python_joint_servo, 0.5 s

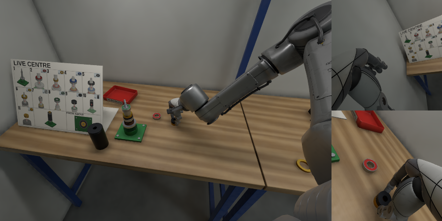R joints 95 65 -130 120 23 -44 115, 621 -252 25, 0 0 -100, 100 0 0, 16, tips 15 28 134, 17 72 135, 7 49 67, -11 47 60. L joints 16 108 30 104 106 -94 26, 460 523 501, 0 0 -100, -100 0 0, 104, tips 9 10 133, 25 -112 135, 7 -113 135, -11 -113 131. Torso joints 711. Base. Head -20 41. Camera 133 -28 558, 70 -26 -66, -34 -94 0
right.servo_j([1.665, 1.142, -2.269, 2.102, 0.400, -0.760, 2.013])
right.gripper.move(0.016)
right.move_thumb(0.015, 0.028, 0.134)
right.move_index(0.017, 0.072, 0.135)
right.move_middle(0.007, 0.049, 0.067)
right.move_ring(-0.011, 0.047, 0.060)
left.servo_j([0.272, 1.882, 0.531, 1.811, 1.844, -1.638, 0.455])
left.gripper.move(0.104)
left.move_thumb(0.009, 0.010, 0.133)
left.move_index(0.025, -0.112, 0.135)
left.move_middle(0.007, -0.113, 0.135)
left.move_ring(-0.011, -0.113, 0.131)
torso.move(0.711)
base.move(0.000, 0.000, 0.000)
head.move(-0.351, 0.724)

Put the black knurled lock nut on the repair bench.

right.servo_j([1.610, 1.163, -2.190, 2.108, 0.429, -0.792, 1.950])
right.gripper.move(0.020)
right.move_thumb(0.014, 0.025, 0.134)
right.move_index(0.016, 0.074, 0.136)
right.move_middle(0.007, 0.048, 0.068)
left.servo_j([0.272, 1.877, 0.532, 1.814, 1.841, -1.640, 0.456])
torso.move(0.712)
